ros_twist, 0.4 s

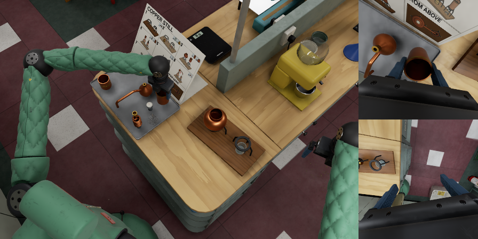R 640 -651 341, 0 0 -100, 0 -100 0, 110. L 741 38 109, 0 0 -100, -9 -100 0, 60. Camera 148 -387 1291, 39 22 -90, 47 -88 -1

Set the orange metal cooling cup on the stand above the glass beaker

right_twist: {linear: {x: -0.001, y: 0.000, z: 0.001}, angular: {x: 0.00, y: 0.00, z: 0.00}}
right_gripper: {position: 0.110}
left_twist: {linear: {x: -0.007, y: -0.043, z: 0.150}, angular: {x: 0.00, y: 0.00, z: 0.00}}
left_gripper: {position: 0.048}
